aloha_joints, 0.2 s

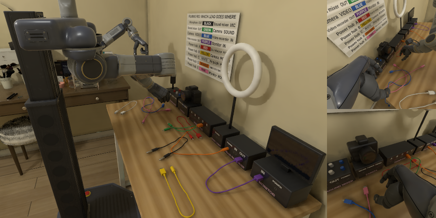R joints -19 83 -109 78 -136 85 -16, 461 170 106, 30 44 -85, 73 -67 -9, 22, tips 15 21 124, 15 72 125, 6 44 74, -10 40 66, -21 39 59. L joints 89 80 -57 84 112 -100 -22, 378 414 322, -17 -29 -94, -87 50 0, 32, tips 15 -14 124, 15 -79 125, 6 -43 75, -10 -40 66, -21 -39 59. Torso joints 577. Base. Camera 131 -900 567, 27 87 -43, 96 -29 0
[1.556, 1.394, -0.991, 1.463, 1.957, -1.740, -0.388, 0.33, 0.015, -0.014, 0.124, 0.015, -0.079, 0.125, 0.006, -0.043, 0.075, -0.010, -0.040, 0.066, -0.021, -0.039, 0.059, -0.333, 1.442, -1.903, 1.365, -2.370, 1.476, -0.285, 0.23, 0.015, 0.021, 0.124, 0.015, 0.072, 0.125, 0.006, 0.044, 0.074, -0.010, 0.040, 0.066, -0.021, 0.039, 0.059, 0.577, 0.000, 0.000, 0.000]

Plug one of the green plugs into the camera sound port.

[1.555, 1.394, -0.991, 1.463, 1.957, -1.740, -0.388, 0.33, 0.015, -0.014, 0.124, 0.015, -0.079, 0.125, 0.006, -0.044, 0.074, -0.010, -0.040, 0.066, -0.021, -0.039, 0.059, -0.450, 1.402, -1.904, 1.162, -2.367, 1.374, -0.378, 0.22, 0.015, 0.021, 0.124, 0.015, 0.072, 0.125, 0.006, 0.044, 0.073, -0.010, 0.040, 0.066, -0.021, 0.039, 0.059, 0.577, 0.000, 0.000, 0.000]
